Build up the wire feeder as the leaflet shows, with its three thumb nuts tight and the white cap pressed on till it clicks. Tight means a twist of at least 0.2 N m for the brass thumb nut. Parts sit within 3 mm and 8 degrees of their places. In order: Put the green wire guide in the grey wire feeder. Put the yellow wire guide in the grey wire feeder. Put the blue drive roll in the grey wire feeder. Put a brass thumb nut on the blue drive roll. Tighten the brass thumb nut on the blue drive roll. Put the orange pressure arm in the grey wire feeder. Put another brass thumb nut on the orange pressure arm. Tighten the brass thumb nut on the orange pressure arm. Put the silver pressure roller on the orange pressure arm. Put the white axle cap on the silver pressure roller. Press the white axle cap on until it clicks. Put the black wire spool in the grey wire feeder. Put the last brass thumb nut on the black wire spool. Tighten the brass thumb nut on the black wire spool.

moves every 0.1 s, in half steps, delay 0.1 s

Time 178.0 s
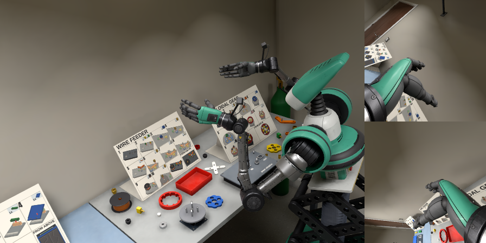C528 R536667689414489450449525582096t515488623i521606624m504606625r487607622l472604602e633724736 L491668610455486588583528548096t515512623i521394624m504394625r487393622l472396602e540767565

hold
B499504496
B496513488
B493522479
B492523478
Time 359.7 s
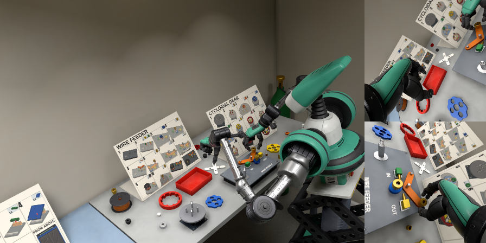C528 R560771665500600500400500502033t515523624i524570625m506570625r490540562l479539558e644719728 L503738607484599506524510403033t515486624i515421626m507456574r490459566l479461559e542743520

Rr500499503l500500502
hold
R500490500r500501501 L494502495
R502470501r500501501 L478512480501500507500
R505450509502498501500r500501501 L456524463503500513500
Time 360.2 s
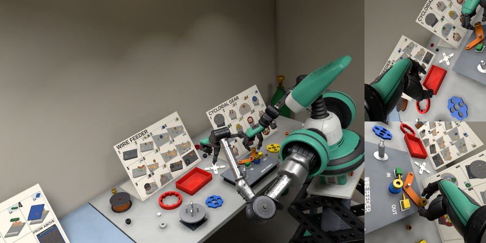C528 R560770665500600500400500502032t515523624i524570625m506570625r490540565l478539560e644718728 L502738606484598506524510403033t515486624i515421626m507456574r490459566l479461559e543745520

R515440529504496502500 L435534446501502516500
R523434554506496505500r500500501 L418542435498502517500
R533430574508494506500 L412546430497502516500
R538428586508492506500 L410548429496500513500
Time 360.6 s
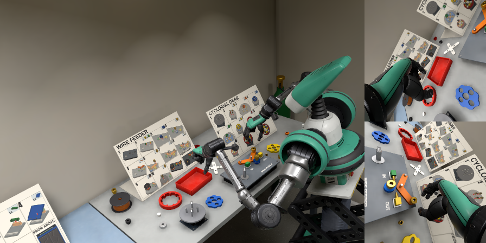C528 R564757673497600503400497499032t515523624i524570625m506570625r490540566l478539560e656714729 L487746595473596507522513403033t515486624i515421626m507456574r490459566l479461559e548756520

R540428591508492506500 L407548430495500511500
R538428590510492507500 L407548430494500508500
R538426590511492505500 L407546430493500505500
R538426590511492505500 L407546430489502504500
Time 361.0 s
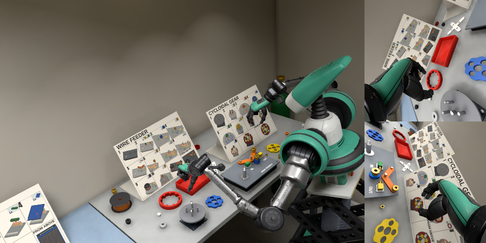C528 R571742692491599509401492493032t515523624i524570625m506570625r490540566l478539560e675714728 L468757579467594504520511403033t515486624i515421626m507456574r490459566l479461559e548756521

R538428590511494505500 L405546431487502503500
R538428590511494505500 L409544435488500501500
R538428590509492504500 L419540442489498499500
R538428590509492504500 L436536453489498499500
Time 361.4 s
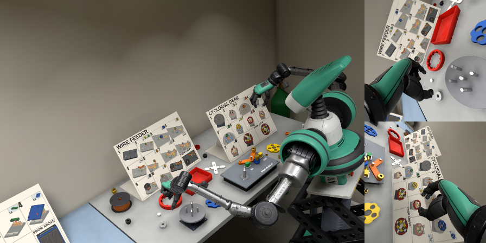C528 R579726712486598516402488487032t515523624i524570625m506570625r490540566l478539560e686715724 L450767565467594498519504402033t515486624i515421626m507456574r490459566l479461559e541749523

R536430589510494507500 L461534470
R535434584510494507500 L482530487
R532442571509494504500 L495520497
R525454557508496502500 L498510499499500502500
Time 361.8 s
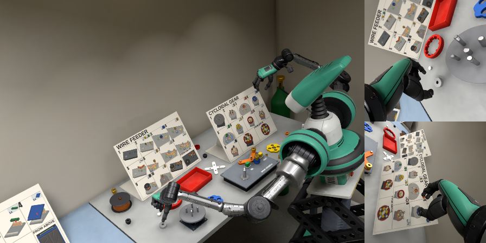C528 R586712730481596521403484481032t515523624i524570625m506570625r490540566l478539560e688714723 L443774559468595494520500402033t515486624i515421626m507456574r490459566l479461559e539748526

R516468539506498501500
R509482522504498502500
L500500500
R502496501
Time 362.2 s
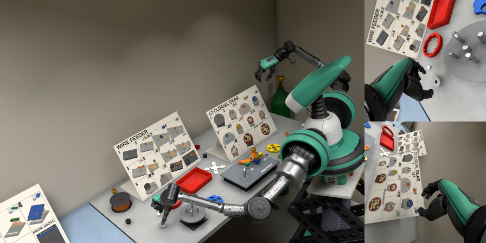C528 R589706738479595524404484478032t515523624i524570625m506570625r490540566l478539560e687714724 L442775559467594494520500402033t515486624i515421626m507456574r490459566l479461559e539748526

hold
hold
R500500500
hold
L500506500
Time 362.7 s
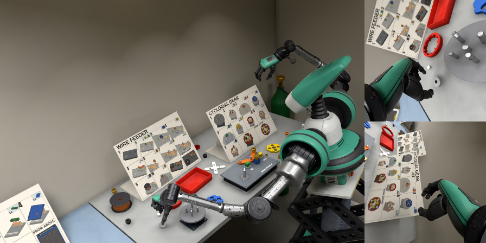C528 R589706738479595524404484478032t515523624i524570625m506570625r490540566l478539560e687714724 L442775559467594494520500402033t515486624i515421626m507456574r490459566l479461559e539748526

L499524497
L499538497
L499540497
L499534497t500495500i500505499
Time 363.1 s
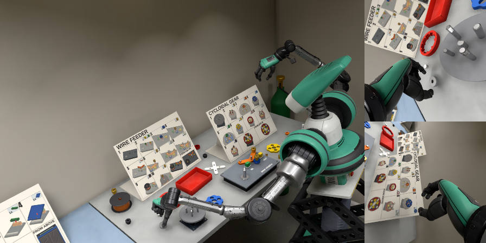C528 R589706738479595524404484478032t515523624i524570625m506570625r490540566l478539560e687714724 L442781559468594494520500402033t515486624i515421626m507456574r490459566l479461559e540751526

L500528500
L500520500t500495500i500506500
Lt500496500i500504500
Lt500496500i500504500
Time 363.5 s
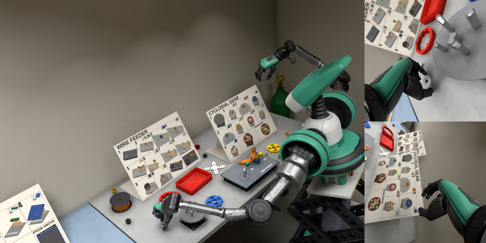C528 R589706738479595524404484478032t515523624i524570625m506570625r490540566l478539560e687714724 L442786559467594494520500402024t515481624i515427625m507456574r490459566l479461559e541752527

L500500500i500505500
Lt500496500
Lt500496500i500504500
Lt500496500i500501500
Li501505499
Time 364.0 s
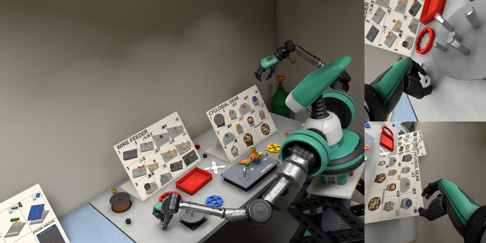C528 R589706738479595524404484478032t515523624i524570625m506570625r490540566l478539560e687714724 L442786559467594494520500402019t515477624i515431626m507456574r490459566l479461559e541752527

R500500500 Lt501490498i502512497m500500497r500500498l500499498
L500490500t502484496i503518495r500500497l501500497
L502468501t502483496m500500497l501500497
L510448507500502500500t502483495i502517495m500500497r500500497l501500497
